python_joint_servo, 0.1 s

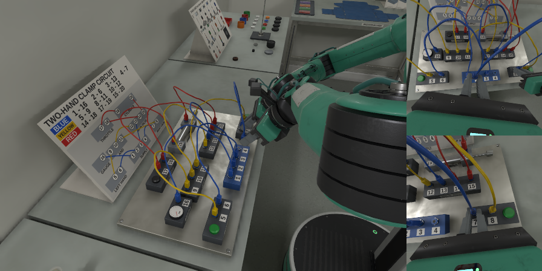R joints 44 26 -68 113 18 -89 66, 570 -53 67, 58 5 -81, 9 -100 0, 12. L joints 111 45 -125 134 47 -61 93, 524 165 194, 57 -11 -81, -19 -98 0, 12. Torso joints 665. Base. Camera 444 735 684, 26 -72 -65, -94 -33 -1
right.servo_j([0.773, 0.459, -1.190, 1.974, 0.323, -1.545, 1.149])
right.gripper.move(0.012)
left.servo_j([1.936, 0.784, -2.190, 2.331, 0.814, -1.060, 1.620])
left.gripper.move(0.012)
torso.move(0.665)
base.move(0.000, 0.000, 0.000)

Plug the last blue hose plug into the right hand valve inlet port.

right.servo_j([0.772, 0.458, -1.189, 1.974, 0.313, -1.546, 1.156])
right.gripper.move(0.022)
left.servo_j([1.936, 0.784, -2.190, 2.331, 0.812, -1.059, 1.621])
left.gripper.move(0.000)
